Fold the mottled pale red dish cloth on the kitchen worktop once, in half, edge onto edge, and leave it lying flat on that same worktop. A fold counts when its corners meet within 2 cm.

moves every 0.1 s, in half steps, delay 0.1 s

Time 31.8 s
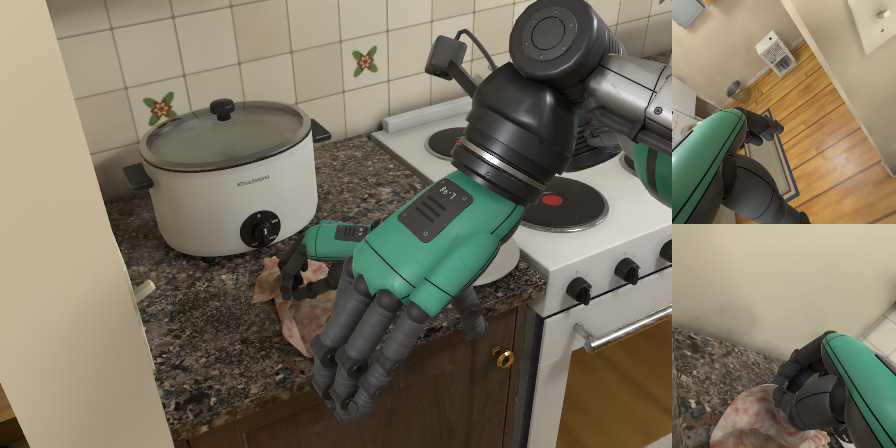C533 R477642430448585509416447513000t517548620i521561626m504555624r488552622l472554609e584616483 L506584338501600499590500543096t515512623i521394624m504394625r487393622l472396602e586552287

R493498497
hold
hold
hold
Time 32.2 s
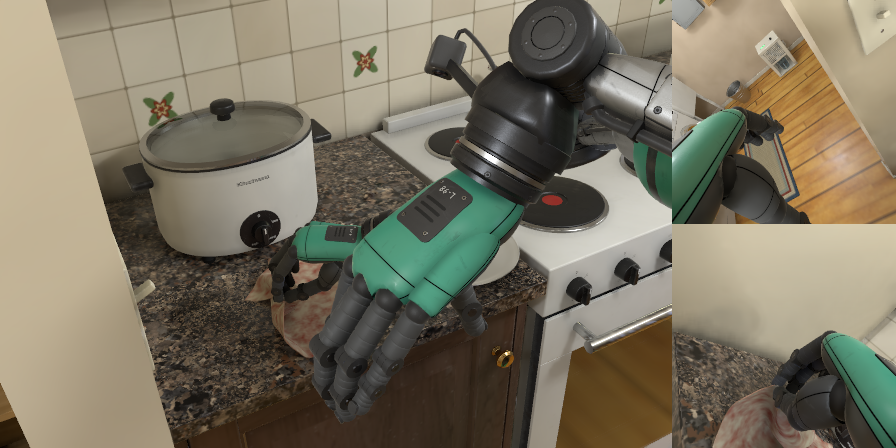C533 R475641429449585508415448512000t517548620i521561626m504555624r488552622l472554609e581615483 L506584338501600499590500543096t515512623i521394624m504394625r487393622l472396602e586552287

hold
R508502502499500503500
R519506505500502504500
R531510509501502509500
R538514512502502511500
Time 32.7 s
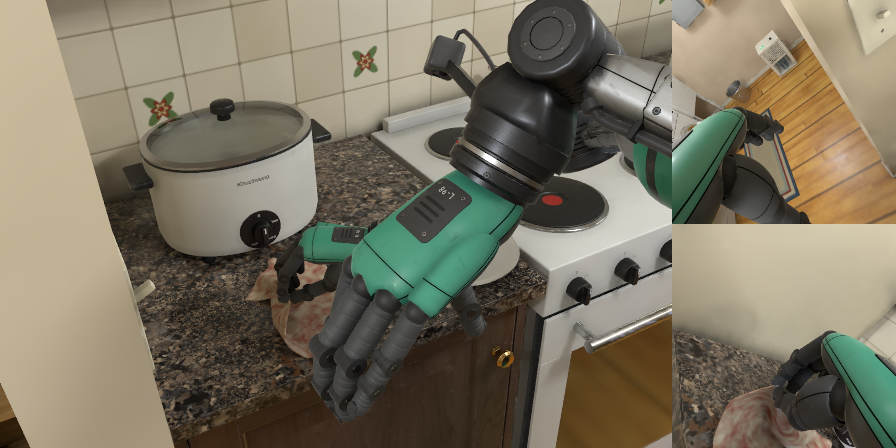C533 R478642429447584508417446513000t517548620i521561626m504555624r488552622l472554609e584617483 L506584338501600500590500543096t515512623i521394624m504394625r487393622l472396602e586552287

R539520514502502511500e560518494
R537524515502504511500e556516492
R533530513502504511500e554518488
R531536512502504511500e550520486
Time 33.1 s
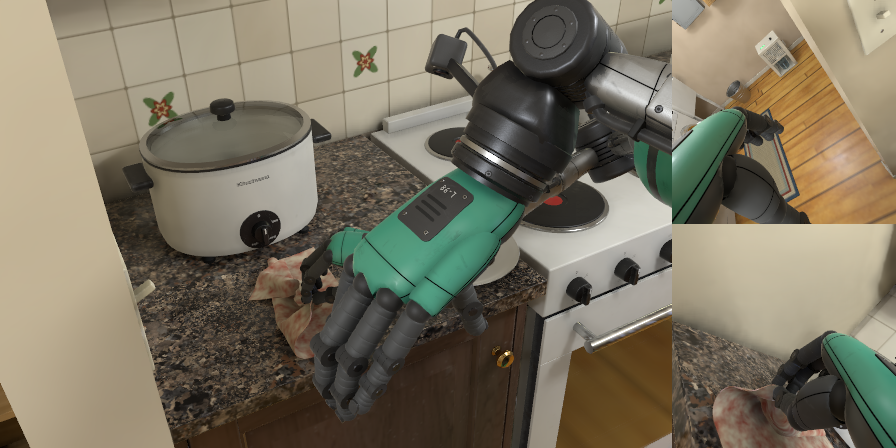C533 R485646432441580511422440514000t517548620i521561626m504555624r488552622l472554609e596621482 L506584338501600500590500543096t515512623i521394624m504394625r487393622l472396602e586552287

R524538509e538514489
R520538509500502500500e525506492
R511532507500502496500
R508526505500500496500
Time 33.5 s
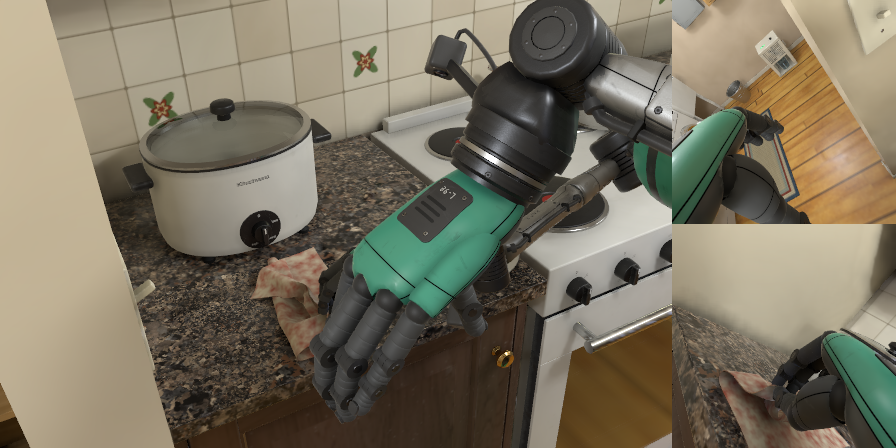C533 R489654434438578512424437515000t517548620i521561626m504555624r488552622l472554609e604623480 L506584338501600500590500543096t515512623i521394624m504394625r487393622l472396602e586552287

hold
R501504502499500498500
hold
R500500500
